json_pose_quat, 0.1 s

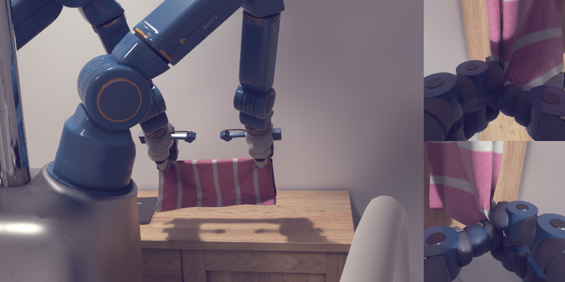R 447 -386 177, 70 2 -71, 71 2 70, 0, tips 0 -7 110, 17 7 113, -16 7 113. L 438 -150 176, 70 2 -71, -71 -2 -70, 0, tips 0 5 109, 17 -3 111, -19 -7 113. Camera -969 -538 496, 96 19 -19, 18 -98 -5
{"right": {"position": [0.447, -0.386, 0.177], "rotation": [0.265, 0.644, 0.664, 0.272], "gripper": 0.000, "thumb": [0.000, -0.007, 0.110], "index": [0.017, 0.007, 0.113], "middle": [-0.016, 0.007, 0.113]}, "left": {"position": [0.438, -0.150, 0.176], "rotation": [0.273, -0.663, 0.644, -0.265], "gripper": 0.000, "thumb": [0.000, 0.005, 0.109], "index": [0.017, -0.003, 0.111], "middle": [-0.019, -0.007, 0.113]}}

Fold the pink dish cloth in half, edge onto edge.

{"right": {"position": [0.483, -0.385, 0.184], "rotation": [0.279, 0.638, 0.658, 0.286], "thumb": [0.000, 0.002, 0.103], "index": [0.015, -0.001, 0.107], "middle": [-0.015, -0.001, 0.107]}, "left": {"position": [0.475, -0.149, 0.184], "rotation": [0.287, -0.657, 0.638, -0.280], "thumb": [0.000, -0.003, 0.103], "index": [0.015, 0.003, 0.107], "middle": [-0.015, 0.002, 0.107]}}
